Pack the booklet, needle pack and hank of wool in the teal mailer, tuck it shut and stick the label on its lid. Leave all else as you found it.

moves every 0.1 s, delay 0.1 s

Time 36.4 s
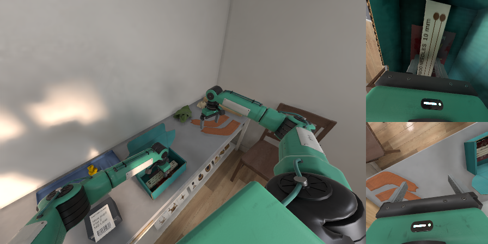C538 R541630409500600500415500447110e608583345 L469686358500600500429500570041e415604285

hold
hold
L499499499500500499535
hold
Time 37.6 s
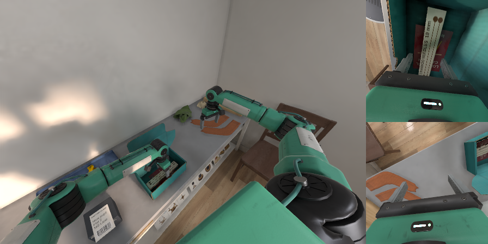C538 R541630409500600500415500447110e608583345 L469675357500600500429500570076e412602286

L487453477500492500500
L477460471499489500500
L471467467499487500500
L469471465499485500500e460489478
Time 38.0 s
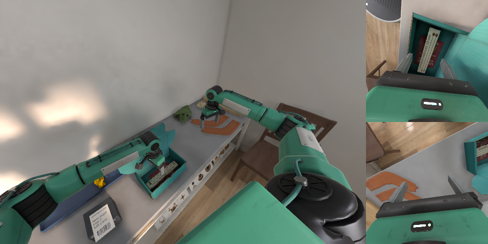C538 R541629409500600500415500447110e608583345 L462655347500600501420500559076e397593283

L467471464499485500500
L467471463499485500500
L468472463499485500500
L468472464499485500500
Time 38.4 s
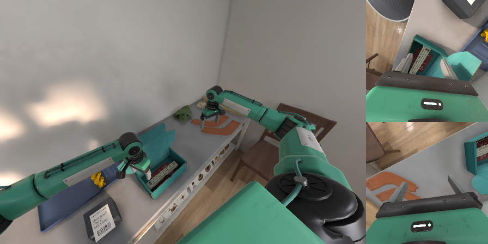C538 R541630409500600500415500447110e609583345 L448643332500600501408500540076e380589271

L466473467499484500500
L461474474500482500500e470487468
L455476482500481500500e472485468
L452480495499480500500
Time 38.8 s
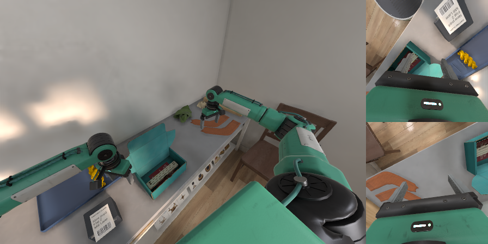C538 R541630409500600500415500447110e609583345 L432631320500600501401500515076e366584258

L451484508499480500500
L454489520499482500500
L457494529500484500500
L459498534500485500500
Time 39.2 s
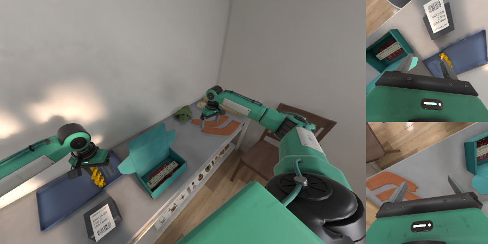C538 R541629410500600500415500447110e609583346 L412625325500600500401500486076e359580249

L460501536500485500500
L459505536501484501500e508496514
L460511533501484501500e509497515
L463521527501483500500
